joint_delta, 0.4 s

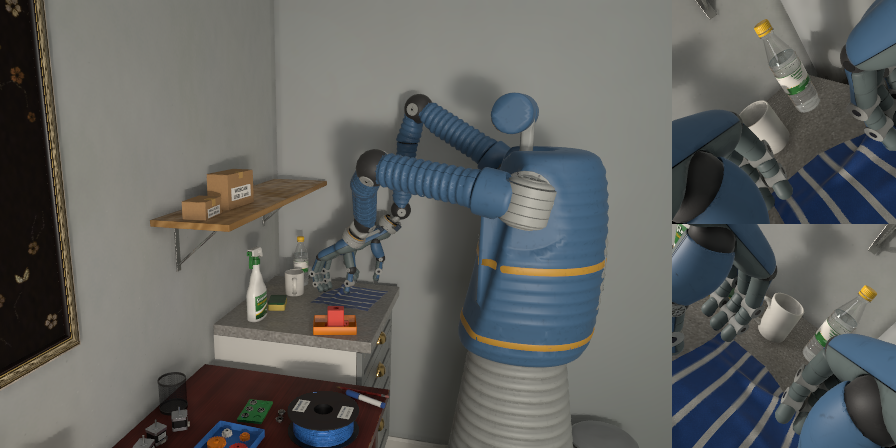R joints 127 15 -15 119 -34 33 13, 598 -432 945, -1 1 -100, 100 6 -1, 62, tips 26 31 198, 37 119 200, 7 119 200, -22 120 194. L joints 102 -16 51 75 -111 -45 93, 672 -256 946, -1 1 -100, -95 30 2, 62, tips 26 -31 198, 37 -119 200, 7 -119 199, -22 -120 193. Torso joints 407. Camera 129 1709 1637, 26 -94 -21, -96 -27 0

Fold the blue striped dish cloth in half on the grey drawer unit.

R475505506451503488506501t500500500i500500500m500500500r500500500 L475505524525441462540500t500500500m500500500r500500500 T503
